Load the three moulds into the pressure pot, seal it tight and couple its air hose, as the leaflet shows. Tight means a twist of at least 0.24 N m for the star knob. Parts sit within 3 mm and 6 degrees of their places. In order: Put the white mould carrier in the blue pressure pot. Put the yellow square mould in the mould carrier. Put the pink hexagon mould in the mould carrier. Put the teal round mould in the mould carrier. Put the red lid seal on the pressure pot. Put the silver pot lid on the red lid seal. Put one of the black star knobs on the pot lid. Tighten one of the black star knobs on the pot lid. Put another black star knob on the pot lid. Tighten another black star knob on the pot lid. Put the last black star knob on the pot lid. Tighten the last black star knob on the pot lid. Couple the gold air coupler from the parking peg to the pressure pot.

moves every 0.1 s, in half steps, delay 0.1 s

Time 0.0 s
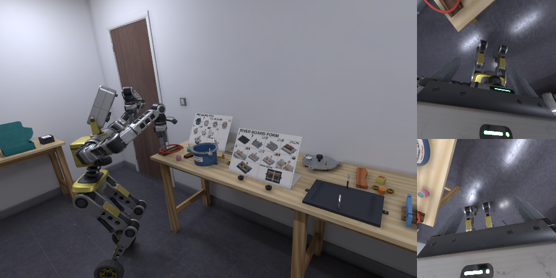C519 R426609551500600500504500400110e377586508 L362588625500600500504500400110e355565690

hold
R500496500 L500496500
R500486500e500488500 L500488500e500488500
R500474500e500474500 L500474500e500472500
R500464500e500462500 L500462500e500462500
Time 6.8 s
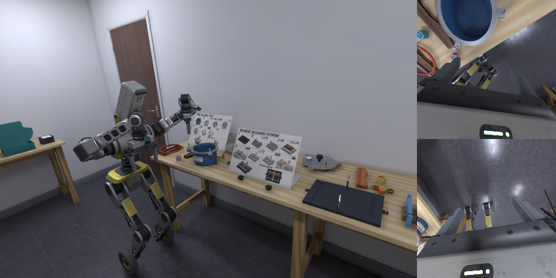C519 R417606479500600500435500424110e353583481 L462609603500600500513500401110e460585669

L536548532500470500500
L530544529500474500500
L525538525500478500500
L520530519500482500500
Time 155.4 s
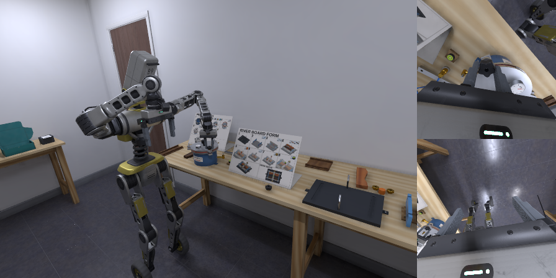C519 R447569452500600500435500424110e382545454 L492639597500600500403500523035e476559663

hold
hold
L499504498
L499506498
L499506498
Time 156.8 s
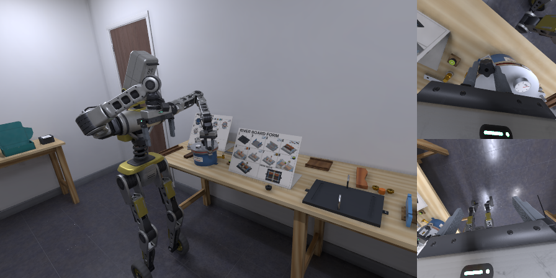C519 R447569452500600500435500424110e382545454 L492640598500600500411500545035e476559663

L499504498498568501500
L499504498500570500500
L499504498500570500500
L499504498498570501500
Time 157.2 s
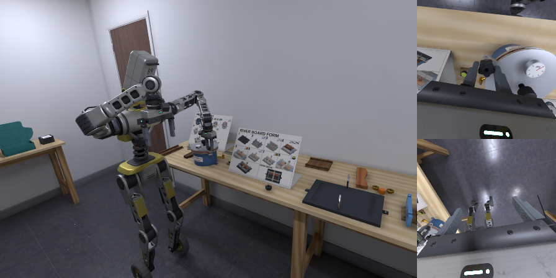C519 R447569452500600500435500424110e382545454 L492640597500600500445500583035e476559663

L497502499500570500500
L497502499500570500500
L497502499501568502500
L497502499501568502500
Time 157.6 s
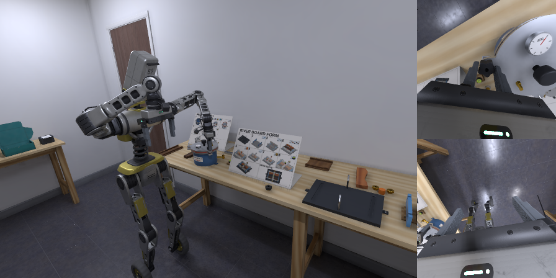C519 R447569452500600500435500424110e382545454 L492640597501600500487500599035e476558662

L497502499500570500500
L497502499501570502500
L497502499501570502500
L497502499500566500500e499508503
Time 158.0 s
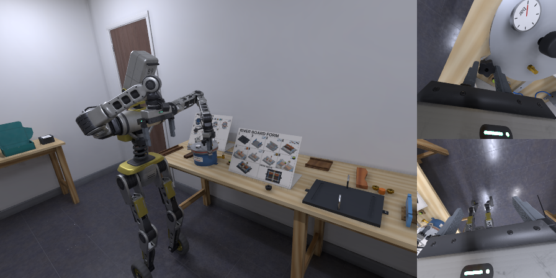C519 R447568452500600500435500424110e382545454 L492640597500600500544500590035e477559662

L498504501500554500500
L498504501500540500500
L498504501501522502500
hold
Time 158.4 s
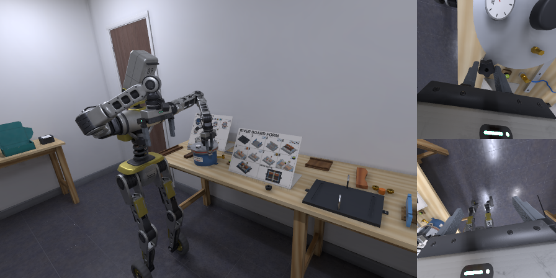C519 R447569452500600500435500424110e382545454 L492640597500600500569500573035e477559663

L498504501500500500500
hold
hold
L498504501500522500500
L498502501500548500500
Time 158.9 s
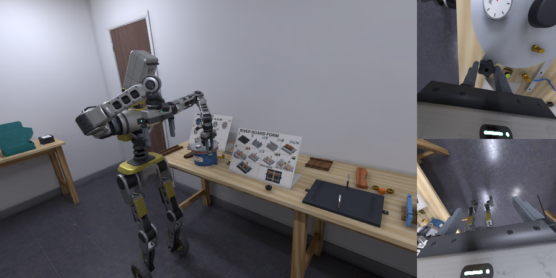C519 R447569452500600500435500424110e382545454 L492640597500600500574500568035e477559663

L498502501500570500500
L498502501500584500500
L498502501500590500500
L498502501500590500500
